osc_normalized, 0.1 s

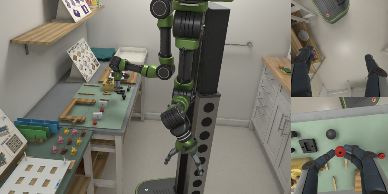R 320 -440 90, 1 3 -100, 28 96 3, 19, tips 0 -18 145, 12 18 146, -12 17 147. L 137 487 168, 0 -6 -100, -78 62 -4, 126, tips 0 75 145, 12 -74 147, -12 -74 147. Base. Camera 482 1324 949, -18 -87 -46, -98 19 3

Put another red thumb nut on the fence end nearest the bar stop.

[0.003, 0.007, 0.003, 0.000, 0.000, 0.000, 0.94, 0.000, 0.000, 0.000, 0.000, 0.000, 0.000, 0.000, 0.000, 0.000, 0.003, 0.008, -0.004, -0.004, 0.001, 0.000, -1.00, 0.000, 0.000, 0.000, 0.000, 0.000, 0.000, 0.000, 0.000, 0.000, -0.009, -0.025, 0.000]
